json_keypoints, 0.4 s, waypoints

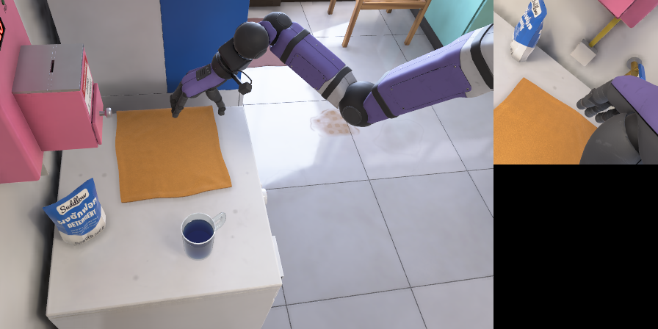R 490 -257 222, 0 0 -100, 100 0 0, 93, tips 15 -10 122, 21 103 119, 4 105 123, -13 105 119, -28 101 98. Base. Camera 533 452 1009, -15 -56 -81, -99 13 9
{"arm": {"points": [489.5, -257.2, 341.7, 433.0, -257.2, 221.7, 546.1, -257.2, 221.7], "thumb": [14.8, -9.7, 122.0], "index": [21.3, 103.4, 119.1], "middle": [3.9, 105.1, 122.9], "ring": [-12.6, 105.4, 119.5], "little": [-28.4, 101.5, 98.4]}, "base": [0.0, 0.0, 0.000]}

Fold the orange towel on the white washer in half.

{"arm": {"points": [489.1, -256.4, 235.3, 432.6, -256.4, 115.3, 545.7, -256.4, 115.3]}}
